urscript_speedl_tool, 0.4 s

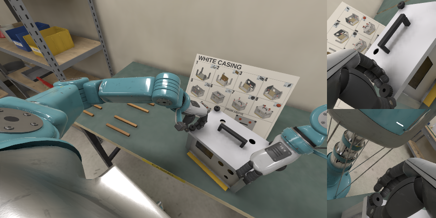R 253 432 149, 0 100 1, -97 0 -26, 27, tips 15 25 124, 24 68 125, 6 68 125. L 107 432 319, -1 100 -1, -91 -1 -42, 28, tips 15 -25 124, 23 -69 126, 7 -68 126. Base. Head 39 47. Camera 1441, 0 73 69, 100 0 0

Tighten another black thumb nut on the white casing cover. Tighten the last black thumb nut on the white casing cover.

speedl(in_tool([0.003, 0.000, -0.001, -0.02, 0.00, -1.34]), a=5) # right
rq_move(210) # right
set_thumb([0.001, 0.018, -0.002]) # right
set_index([-0.002, -0.010, -0.002]) # right
set_middle([0.000, -0.011, -0.002]) # right
speedl(in_tool([-0.003, -0.002, -0.002, 0.03, 0.01, -1.33]), a=5) # left
rq_move(241) # left
set_thumb([0.000, -0.014, 0.001]) # left
set_index([0.000, 0.016, -0.002]) # left
set_middle([0.000, 0.015, 0.000]) # left
set_base([0.000, 0.000, 0.000])
set_head([0.00, 0.00])
